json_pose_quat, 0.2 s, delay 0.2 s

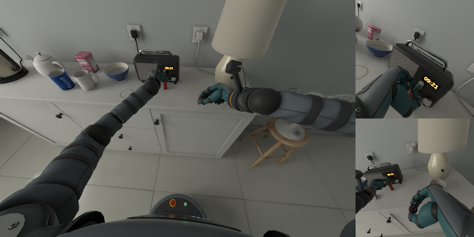R 482 -62 143, 18 70 -69, 95 -32 -6, 18, tips 15 29 124, 23 62 125, 6 63 125, -10 43 56, -22 42 51. L 713 128 86, 72 -50 -49, -59 -81 -4, 2, tips 17 -34 106, 19 -58 107, 6 -44 67, -10 -41 60, -22 -40 54. Camera 130 6 468, 61 5 -79, 8 -100 0
{"right": {"position": [0.482, -0.062, 0.143], "rotation": [0.252, -0.754, -0.528, -0.299], "gripper": 0.018, "thumb": [0.015, 0.029, 0.124], "index": [0.023, 0.062, 0.125], "middle": [0.006, 0.063, 0.125], "ring": [-0.010, 0.043, 0.056], "little": [-0.022, 0.042, 0.051]}, "left": {"position": [0.713, 0.128, 0.086], "rotation": [0.139, 0.816, -0.277, 0.487], "gripper": 0.002, "thumb": [0.017, -0.034, 0.106], "index": [0.019, -0.058, 0.107], "middle": [0.006, -0.044, 0.067], "ring": [-0.010, -0.041, 0.060], "little": [-0.022, -0.040, 0.054]}}

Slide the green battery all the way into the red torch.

{"right": {"gripper": 0.003, "thumb": [0.015, 0.042, 0.121], "index": [0.023, 0.057, 0.123], "middle": [0.006, 0.056, 0.122], "ring": [-0.011, 0.042, 0.056]}, "left": {"position": [0.711, 0.127, 0.087], "rotation": [0.111, 0.800, -0.294, 0.511], "gripper": 0.000, "thumb": [0.017, -0.037, 0.105], "index": [0.019, -0.056, 0.107], "middle": [0.006, -0.044, 0.068], "ring": [-0.010, -0.041, 0.061], "little": [-0.021, -0.040, 0.054]}}
